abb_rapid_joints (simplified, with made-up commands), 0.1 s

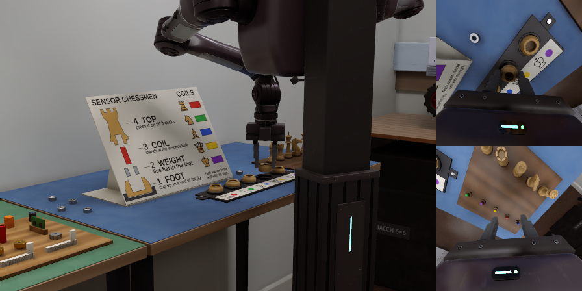R joints 100 66 -122 101 -67 0 64, 440 -361 125, 0 0 -100, 87 -49 0, 50. L joints 74 0 -110 95 -72 -18 151, 303 -65 43, 0 0 -100, -56 -83 0, 38. Torso joints 811. Base. Camera -1252 905 429, 87 -46 -18, -46 -89 0
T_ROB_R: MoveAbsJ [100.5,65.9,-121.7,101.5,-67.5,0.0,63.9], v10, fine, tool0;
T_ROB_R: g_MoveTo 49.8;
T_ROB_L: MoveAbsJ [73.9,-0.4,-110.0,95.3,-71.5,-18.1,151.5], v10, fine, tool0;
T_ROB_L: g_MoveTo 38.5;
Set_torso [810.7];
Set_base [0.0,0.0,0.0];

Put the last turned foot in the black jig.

T_ROB_L: MoveAbsJ [73.8,-0.2,-110.1,95.4,-71.4,-18.2,151.5], v20, fine, tool0;
T_ROB_L: g_MoveTo 28.6;
